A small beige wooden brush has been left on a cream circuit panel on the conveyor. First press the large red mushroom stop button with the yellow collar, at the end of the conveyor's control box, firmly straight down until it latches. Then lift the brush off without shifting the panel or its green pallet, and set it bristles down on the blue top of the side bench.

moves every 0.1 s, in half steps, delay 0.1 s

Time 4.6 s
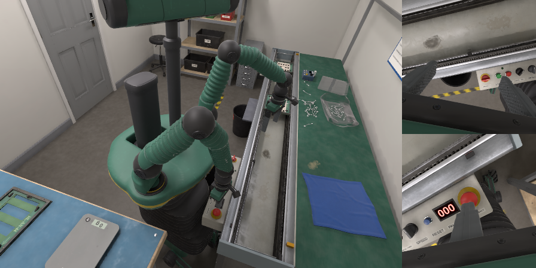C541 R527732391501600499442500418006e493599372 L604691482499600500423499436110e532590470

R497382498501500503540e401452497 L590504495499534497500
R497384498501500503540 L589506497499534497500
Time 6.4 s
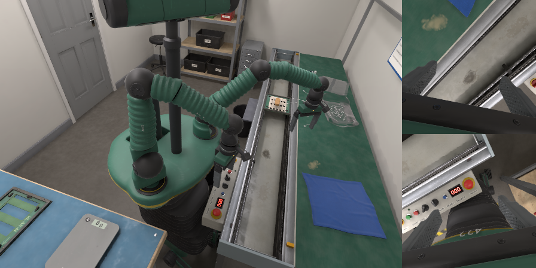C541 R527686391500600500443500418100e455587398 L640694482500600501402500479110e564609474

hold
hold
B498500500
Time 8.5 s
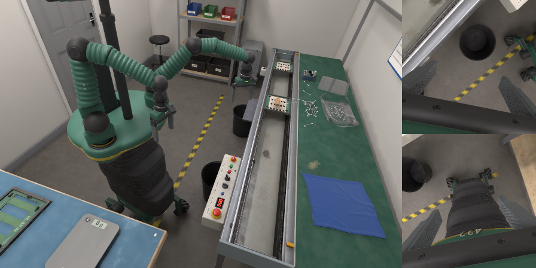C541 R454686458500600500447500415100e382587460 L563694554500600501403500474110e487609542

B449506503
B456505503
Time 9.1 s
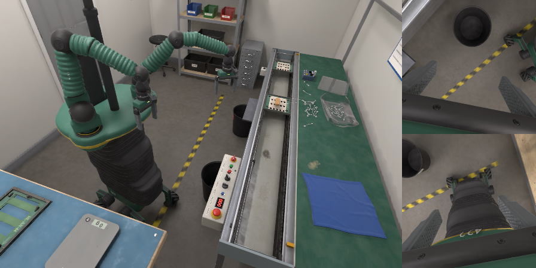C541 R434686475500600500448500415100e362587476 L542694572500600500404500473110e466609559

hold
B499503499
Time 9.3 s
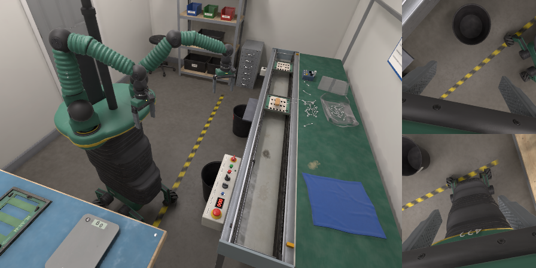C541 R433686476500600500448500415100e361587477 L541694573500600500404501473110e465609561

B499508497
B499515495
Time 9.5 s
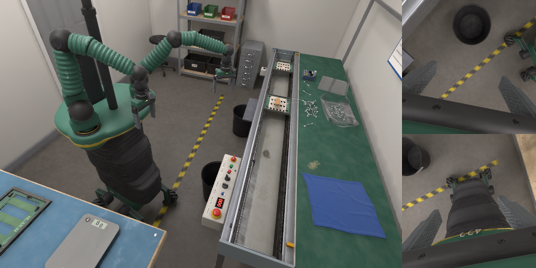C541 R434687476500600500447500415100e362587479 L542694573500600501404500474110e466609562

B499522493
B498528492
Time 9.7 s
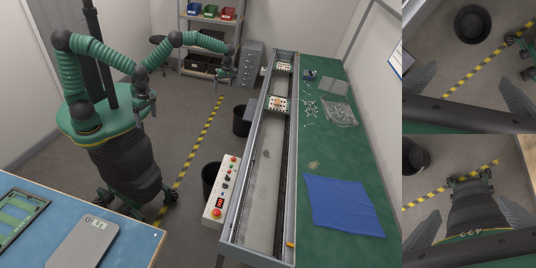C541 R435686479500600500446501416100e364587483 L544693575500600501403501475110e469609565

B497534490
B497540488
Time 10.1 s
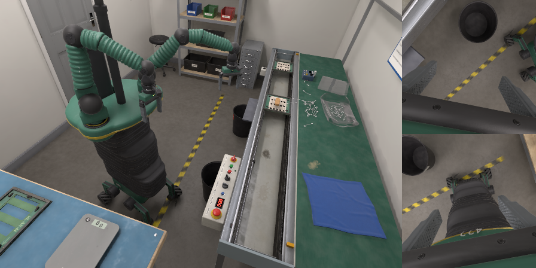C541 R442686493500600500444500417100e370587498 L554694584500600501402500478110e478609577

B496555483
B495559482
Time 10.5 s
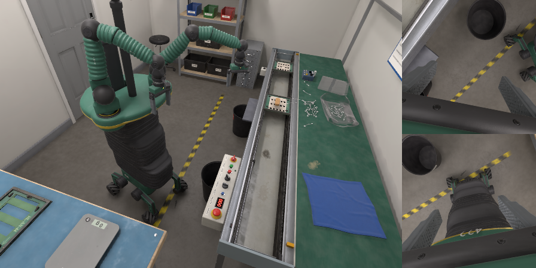C541 R452686512500600500439500421100e381587521 L570694597500600501401500484110e493609593

B495568479
B495570478
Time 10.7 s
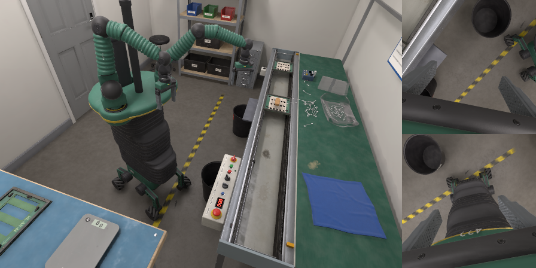C541 R459686523500600500437500423100e388587534 L579694604500600501401500487110e502609603

B494571478
B494572478
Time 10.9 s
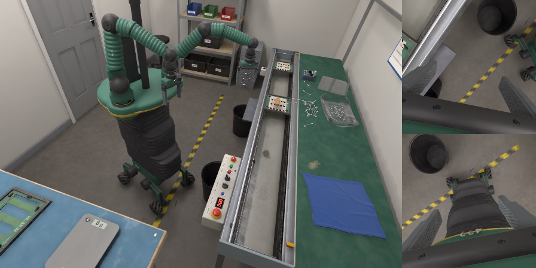C541 R466686534500600500434500425100e396587548 L589694611500600501400500490110e512609612

B495572478
B495572478
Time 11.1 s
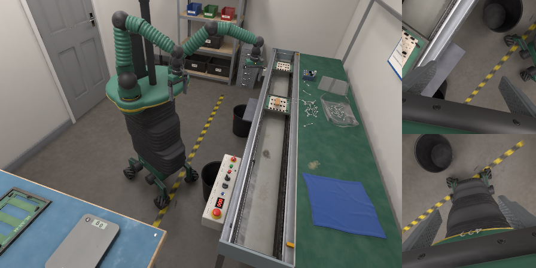C541 R474686545500600500431500427100e404587561 L599694618500600501400500493110e523609622

B494571478
B495569479
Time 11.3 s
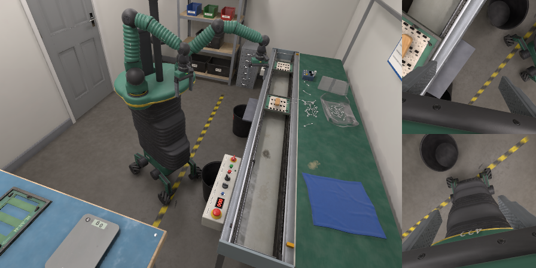C541 R482686556500600500429500430100e413587574 L610694624500600501400500497110e533609631

B495566480
B495563481
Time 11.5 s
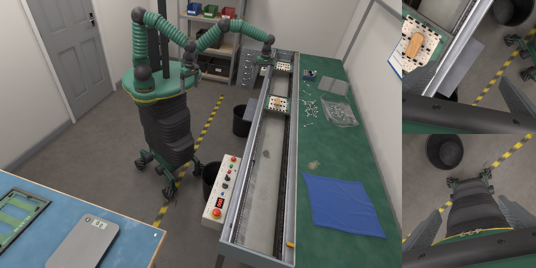C541 R490686566500600500427500432100e421587586 L620694630500600501400500500110e543609639

B495560481
B496556482
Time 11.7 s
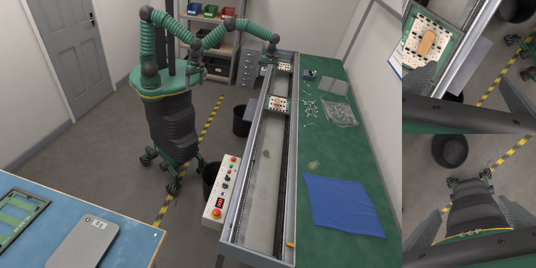C541 R498686574500600500425500434100e429587597 L629694635500600501400500503110e553608645

B496552484
B496547486
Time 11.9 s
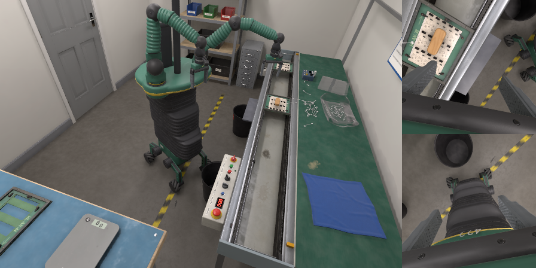C541 R504686581500600500423500436100e436587606 L638694639500600501400500505110e561608651

B496542487
B497536489
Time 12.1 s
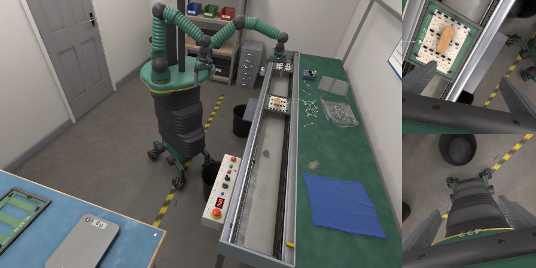C541 R510686587500600500422500437100e442587613 L644694642500600501400500507110e568608656

L494494499500500500500 B498530491
B498524493
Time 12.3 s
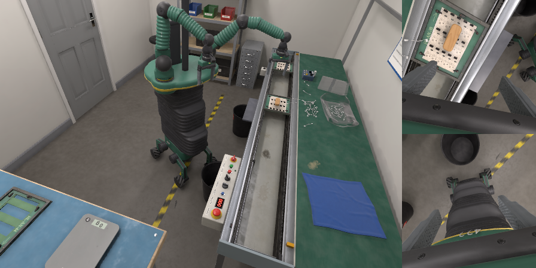C541 R514686591500600500421500439100e447587618 L649694644500600500400500509110e573608659

B498518494
B499511496
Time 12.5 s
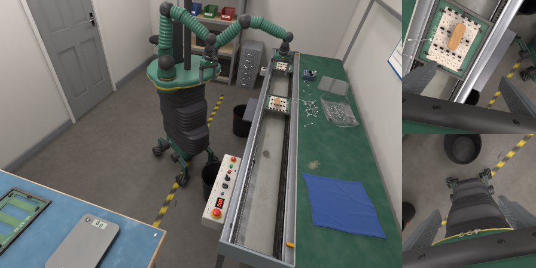C541 R517686594500600500421500439100e449587621 L652694645500600500400500510110e576608661

B500505499
hold
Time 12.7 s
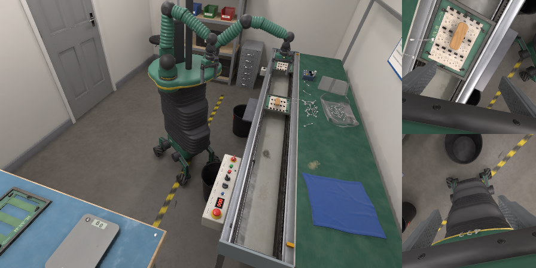C541 R518686595500600500420500440100e450587622 L653694646500600500400500510110e577608662

hold
hold
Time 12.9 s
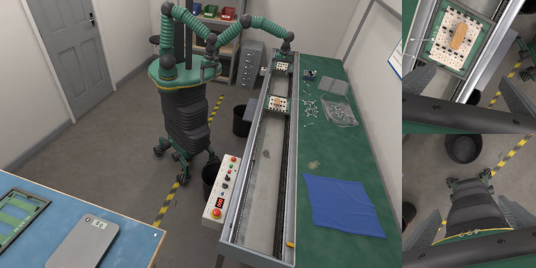C541 R517686594500600500420500440100e450587622 L653694645500600501400500510110e577608662

hold
hold
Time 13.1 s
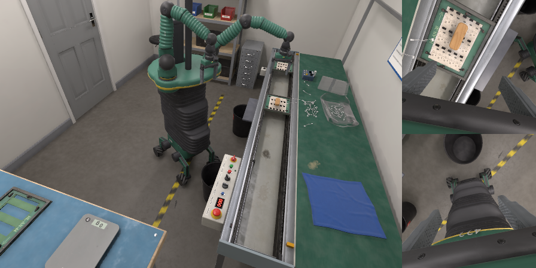C541 R517686594500600500420500440100e451587622 L653694646500600501400500510110e577609662

hold
hold
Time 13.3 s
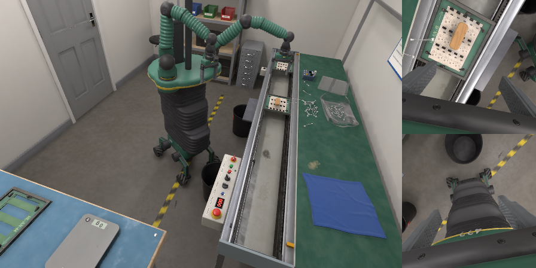C541 R517686594500600500420500439100e451587622 L653694646500600501400500510110e578609662

hold
L501518494500504500462
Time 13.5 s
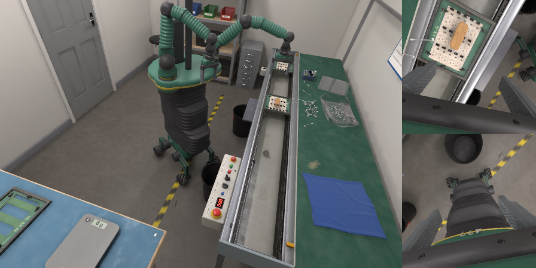C541 R517686594500600500420500439100e451587622 L653694646500600501400500510110e578609662

L507544488500508500500
L512572482500510500500
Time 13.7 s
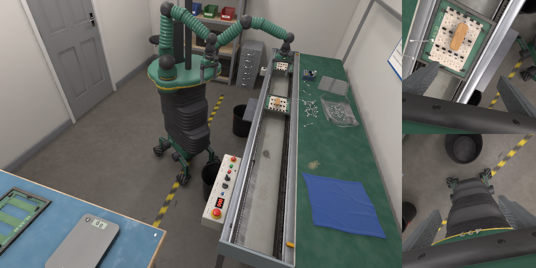C541 R517686594500600500420500439100e451587622 L654701644500600501401500513082e580611661

L519588478500514500500
L522596473498516499500
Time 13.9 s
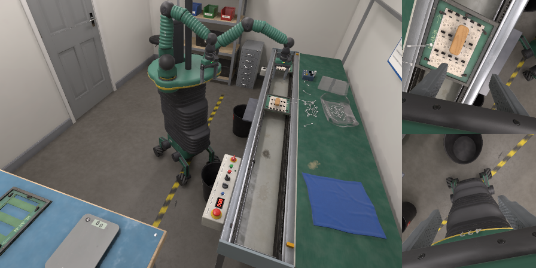C541 R517686594500600500420500439100e451587622 L657711642499600501402499519072e584616660

L523598471499516497500
L522596473499514497500
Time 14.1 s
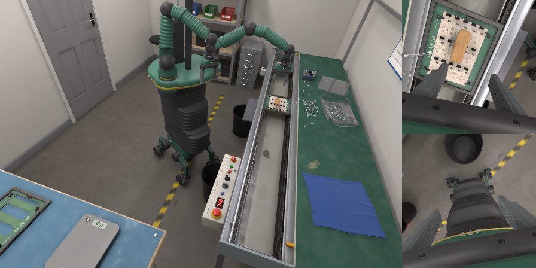C541 R517686594500600500420500439100e451587622 L659719639499600500403499523072e588622658

L520590477499514497500
L515574481499512497500
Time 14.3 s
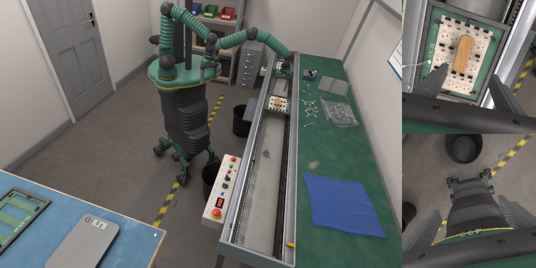C541 R517686594500600500420500439100e451587622 L661729637499600500404499528072e592629657

L510552485499508497500
L505524491
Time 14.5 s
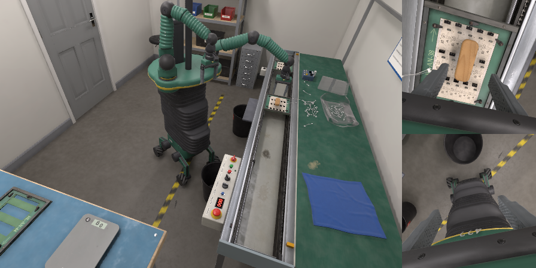C541 R517686594500600500420500439100e451587622 L663736635500600500405499531072e594634656

hold
hold
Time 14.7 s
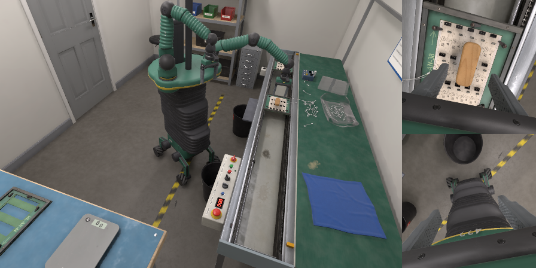C541 R517686594500600500420500439100e451587622 L663737635500600500405500531072e594635655

hold
L497496501500502500500
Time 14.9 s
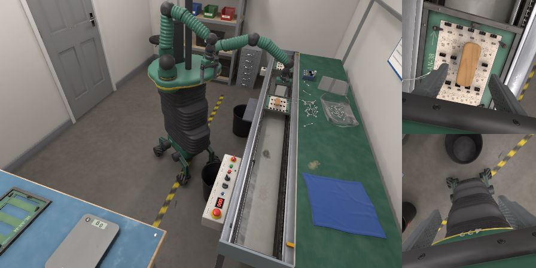C541 R517686594500600500420500439100e451587622 L663737635500600500405500531072e594635655

hold
L498508499
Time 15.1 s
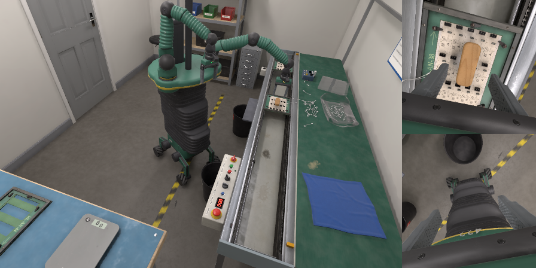C541 R517686594500600500420500439100e451587622 L663737635500600500405500532072e594635655

L500526500
L501542498
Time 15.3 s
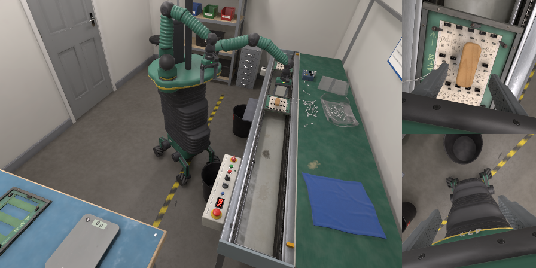C541 R517686594500600500420500439100e451587622 L663740635500600500405500532072e595637655

L499548497502502501500
L499542497
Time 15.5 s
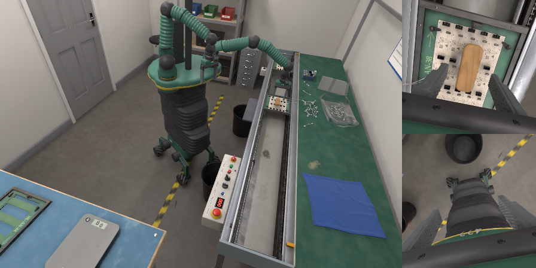C541 R517686594500600500420500439100e451587622 L663746634499600501406499533072e596641654

L498534499
L498520499
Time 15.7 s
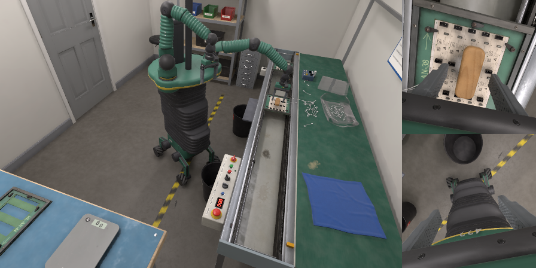C541 R517686594500600500420500439100e451587622 L664749634499600501406499533072e597644654

hold
L497498501
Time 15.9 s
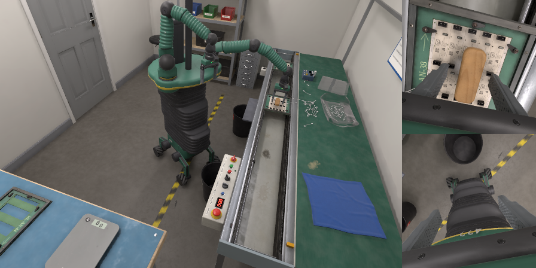C541 R517686594500600500420500439100e451587622 L664751634499600501406499533072e597645654

L497496501498500499460
L497496501498500499460
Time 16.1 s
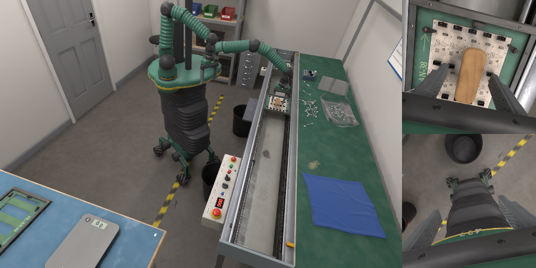C541 R517686594500600500420500439100e451587622 L664751634500600501406499533065e597645654

L497496501500500500460
L497496501500500500471
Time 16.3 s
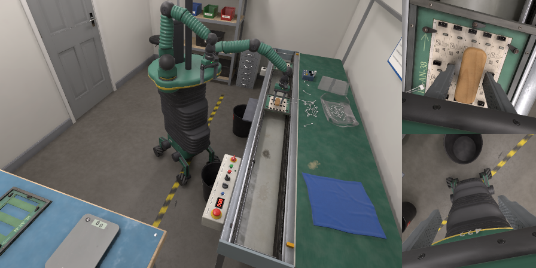C541 R517686594500600500420500439100e451587622 L664751634500600500406499533036e598645654

hold
hold
